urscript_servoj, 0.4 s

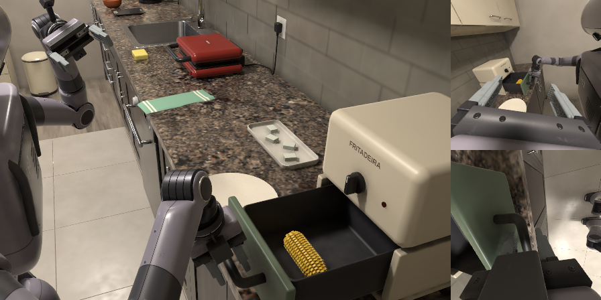R joints 61 53 -48 117 -115 102 -39, 459 -272 88, 35 -1 -94, -94 0 -35, 40. L joints 51 39 16 138 -73 80 -10, 293 167 376, 37 -93 -9, -86 -30 -41, 94. Torso joints 379. Camera 265 -763 652, 30 81 -51, 94 -35 0
servoj([1.0686, 0.9237, -0.8306, 2.0482, -2.0046, 1.7844, -0.6768]) # right
rq_move(146) # right
servoj([0.8858, 0.6857, 0.2707, 2.4103, -1.2757, 1.3938, -0.1772]) # left
rq_move(0) # left
set_torso([0.379])

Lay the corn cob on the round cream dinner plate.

servoj([1.1805, 0.9411, -0.8635, 2.0603, -1.9123, 1.8268, -0.6439]) # right
servoj([0.8814, 0.6847, 0.2733, 2.4119, -1.2756, 1.3942, -0.1790]) # left
